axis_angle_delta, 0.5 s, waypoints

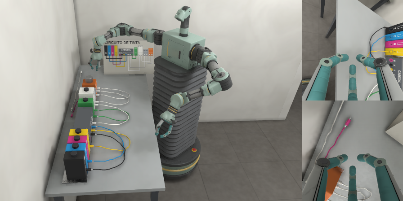R 443 -553 135, 11 -10 -99, -82 56 -15, 29, tips 0 -23 147, 19 11 147, -20 11 147. L 605 361 113, 64 0 -77, 77 0 64, 24, tips 0 20 147, 17 -10 147, -18 -10 147. Base. Camera 1513 1184 1181, -59 -58 -56, -73 69 4

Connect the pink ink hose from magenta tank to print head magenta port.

right position: 2.1 -11.1 -4.4; rotation: 0.62 0.44 -0.66 6.2; gripper: 2.9; thumb: 0.0 0.0 0.0; index: 0.0 0.0 0.0; middle: 0.0 0.0 0.0
left position: 0.0 0.0 0.0; gripper: 2.4; thumb: 0.0 0.0 0.0; index: 0.0 0.0 0.0; middle: 0.0 0.0 0.0
base: 0.0 0.0 0.0
